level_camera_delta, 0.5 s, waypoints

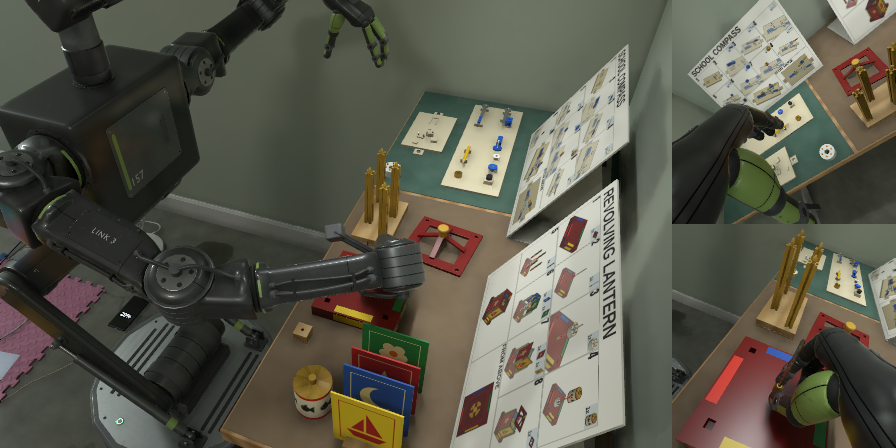R 40 704 675, -31 93 20, 38 -7 92, 0, tips 15 36 124, 16 58 125, 6 44 68, -10 41 61, -22 41 55. L 25 483 1100, 0 100 0, -92 0 38, 96, tips 15 12 123, 21 -106 124, 4 -106 125, -13 -107 122, -28 -104 102. Base. Camera 1540, -2 65 76, 100 2 0

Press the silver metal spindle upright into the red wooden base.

R500503500501500500500t500504499i501495499m500500500r500499500l500500500 L500500500 B500500500
